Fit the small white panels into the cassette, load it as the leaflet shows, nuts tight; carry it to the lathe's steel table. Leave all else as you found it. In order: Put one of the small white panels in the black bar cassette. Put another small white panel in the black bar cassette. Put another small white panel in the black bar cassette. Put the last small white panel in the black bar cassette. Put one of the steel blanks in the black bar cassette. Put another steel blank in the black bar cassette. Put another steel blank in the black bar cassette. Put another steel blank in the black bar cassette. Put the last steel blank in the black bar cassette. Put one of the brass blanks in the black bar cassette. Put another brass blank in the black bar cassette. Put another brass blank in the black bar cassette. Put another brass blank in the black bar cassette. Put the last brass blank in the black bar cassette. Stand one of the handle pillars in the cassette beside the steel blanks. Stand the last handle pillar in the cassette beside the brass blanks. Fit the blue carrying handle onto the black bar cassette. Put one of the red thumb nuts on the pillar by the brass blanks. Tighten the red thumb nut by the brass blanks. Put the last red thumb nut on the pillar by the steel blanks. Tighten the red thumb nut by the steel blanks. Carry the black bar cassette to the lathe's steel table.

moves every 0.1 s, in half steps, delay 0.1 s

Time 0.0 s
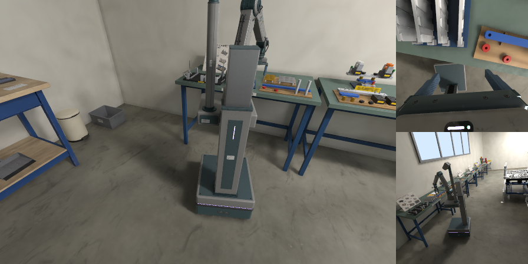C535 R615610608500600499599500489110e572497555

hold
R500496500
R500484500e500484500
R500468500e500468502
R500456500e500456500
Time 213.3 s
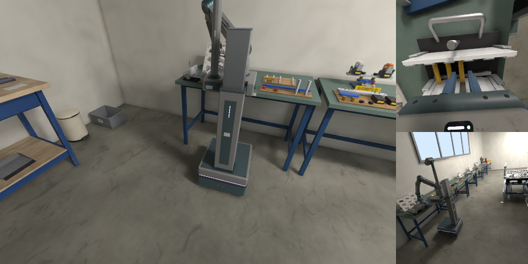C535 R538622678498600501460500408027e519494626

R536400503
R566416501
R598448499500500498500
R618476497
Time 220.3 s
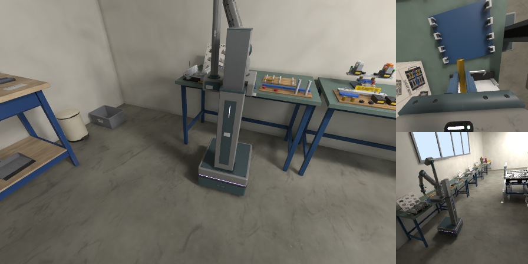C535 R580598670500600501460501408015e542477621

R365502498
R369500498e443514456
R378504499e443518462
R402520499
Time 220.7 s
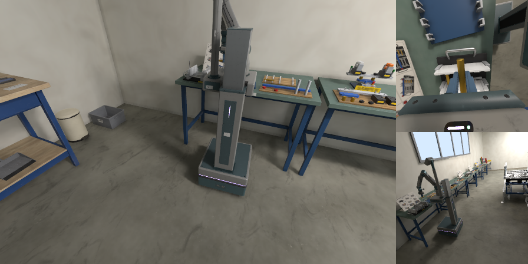C535 R552599670500600501460500408015e530478611

R426538499
R456554501
R476560500
R492558501
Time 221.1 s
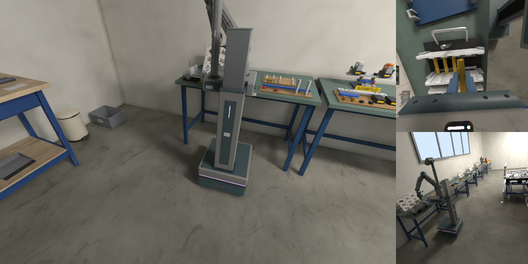C535 R535606670500600500460500408015e520484610

R498548500
R502528500
hold
hold
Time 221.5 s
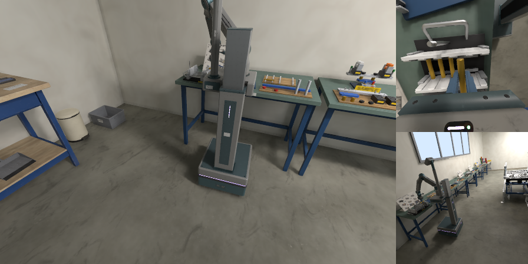C535 R534616670499600501460500408015e518488617

R500498500
hold
hold
hold
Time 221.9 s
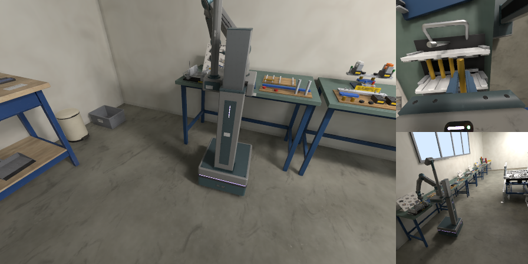C535 R534616670499600501460500408015e518488617

R500506498
R500512498
R502516500
R502516500500500502500
R502518500
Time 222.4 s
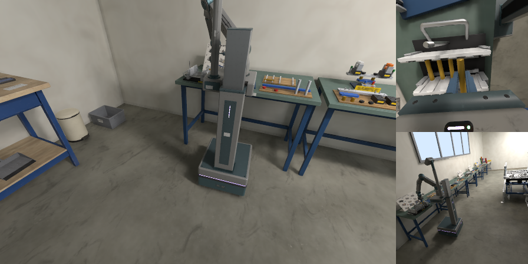C535 R534619670499600501460500408015e518490618

R502522500
R500532500e488524521
R498542500e486530527
R498550498
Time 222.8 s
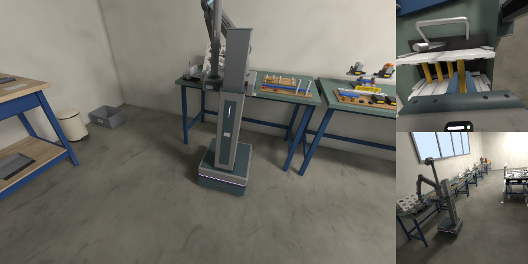C535 R534624670498600501460500408015e517492622

R500552500
R502548498
R502540496
R502524498
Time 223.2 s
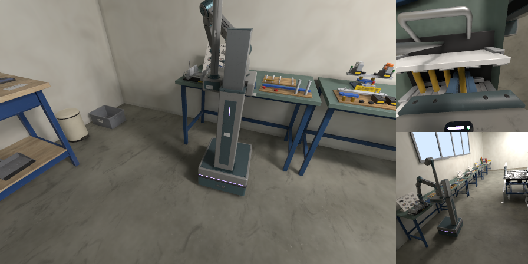C535 R534635670498600501460500408015e515499630

hold
hold
R500500500
hold
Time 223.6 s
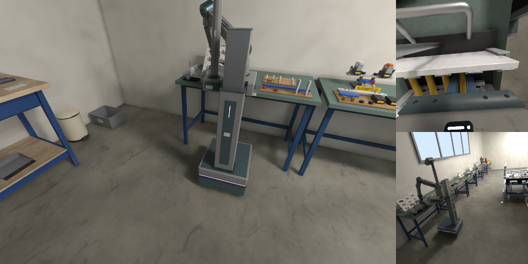C535 R534637669498600501460500408015e516501632

hold
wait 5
R500498500500500500514
R500500500500500500512
hold
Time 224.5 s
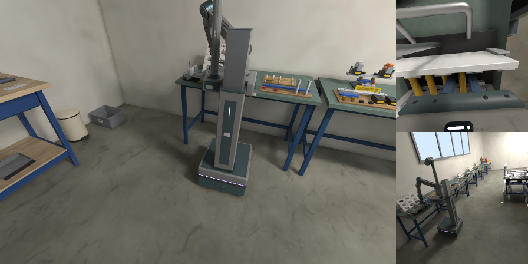C535 R534637669498600501460500408029e516501632

R502486500
R502460500
R500432500
R500408500
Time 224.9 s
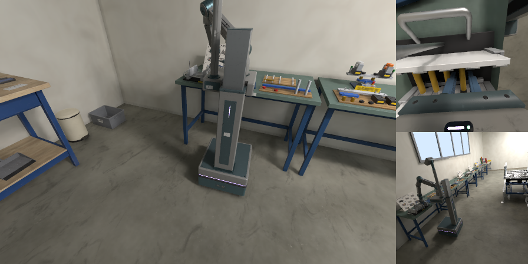C535 R534632669498600501460500408027e516498629

R502394502
R508388501e520444422
R528396500
R556412498
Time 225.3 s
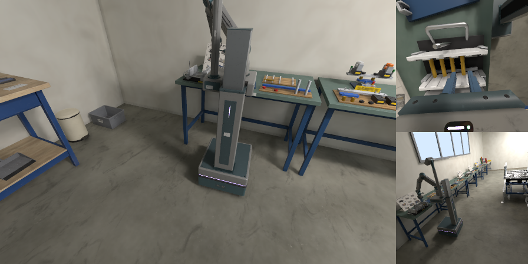C535 R535609670498600501460500408027e520486615

R588440498
R614470498
R626492495
R628498495
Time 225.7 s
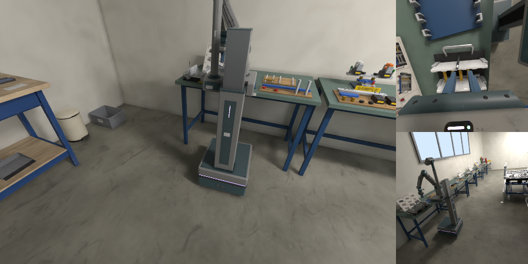C535 R555599669498600501460500408027e531477611

R626500493
R626500495e547500545
R626500495
R628500495
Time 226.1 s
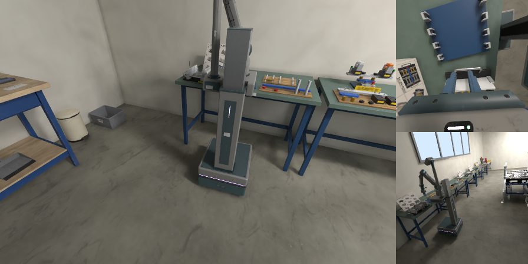C535 R582599667498600501460500408027e544475619

R630500496500500498500
R632500498
R632498498
R630498494
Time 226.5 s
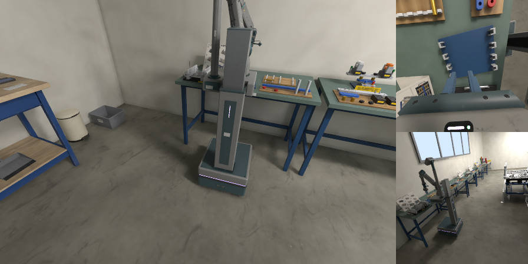C535 R609599667498600501460500408027e557477630

R630498490e568526549
R628496495
R628496499
R628500499
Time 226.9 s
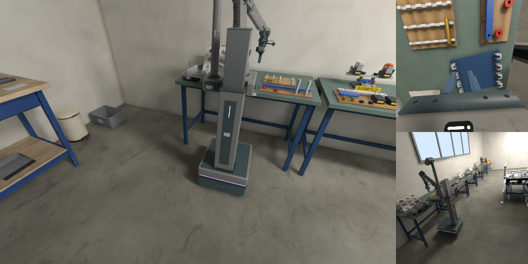C535 R636598665498600500460500408027e572482640

R614512500
R594528501
R568544501
R544556501
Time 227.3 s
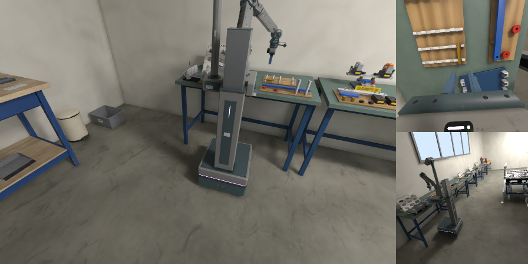C535 R659602665498600500460500408027e589491647

R524562500
R512564499e526538524
R506566498
R504568498
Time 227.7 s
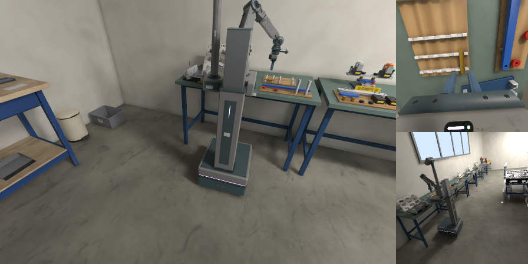C535 R664615665499600500460500408027e598499652

R504564498
R502556498
R500538500
R500516500
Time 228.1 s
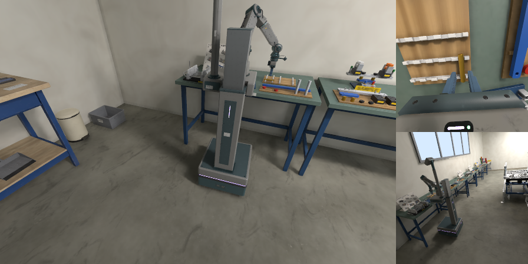C535 R665628664499600500460500408027e603507656

hold
hold
hold
R500514502
R500530502
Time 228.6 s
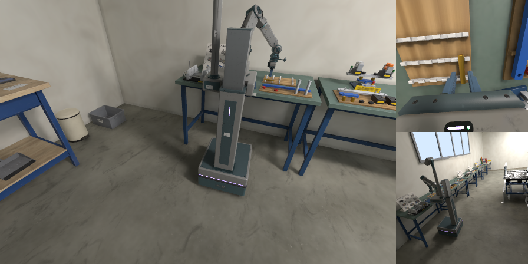C535 R665629664499600501460500408027e604508656

R500536502
R500534502
R498532502
R498530500
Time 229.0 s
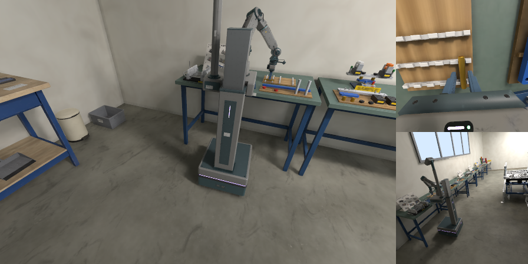C535 R665636665499600501460500408027e607512658

R500518500
hold
hold
R500500500500500500473
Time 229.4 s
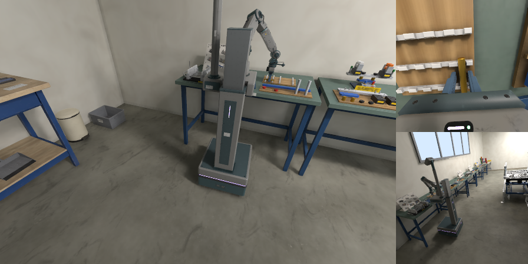C535 R665640665499600501460500408027e608514659

R500500500
hold
hold
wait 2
R498470498e482484499
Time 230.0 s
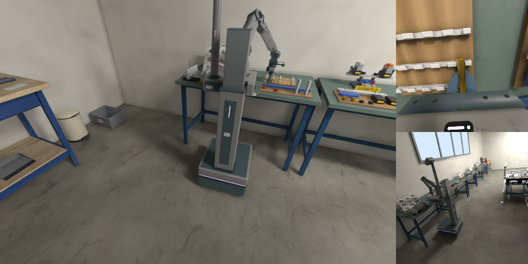C535 R665640665499600501460500408015e608514659

R498440496
R500410498
R500394498
R492386499
